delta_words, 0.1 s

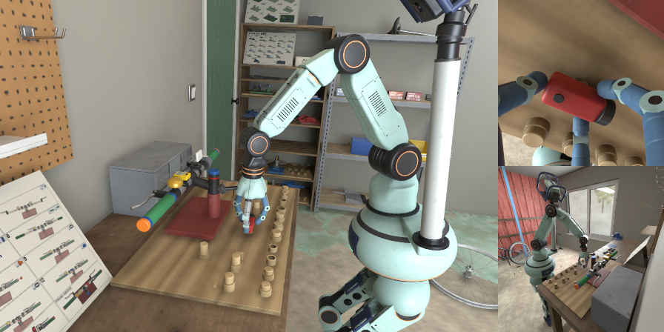R 24 482 854, -1 100 0, 19 0 98, 49, tips 0 -45 147, 23 14 147, -22 13 147. Base. Camera 1410, 2 34 94, 100 -5 0

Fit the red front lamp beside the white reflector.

R right 0 close 3t500500500i496498500m500500499 B500500500
